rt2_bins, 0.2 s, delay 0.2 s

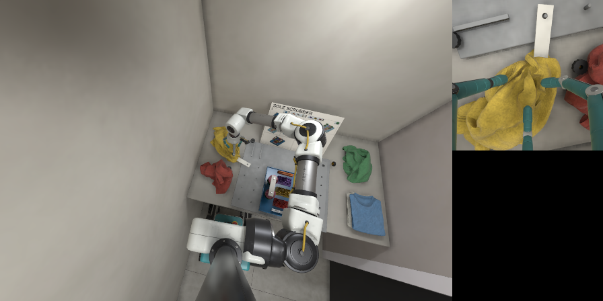R 521 42 859, 0 0 -100, -67 75 0, 56, tips 0 -42 200, 27 15 199, -27 15 199. Base. Camera 46 5 1915, 40 7 -92, 16 -99 0

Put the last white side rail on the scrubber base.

0 128 128 128 128 128 128 177 128 128 128 128 128 128 128 128 128 128 128 128
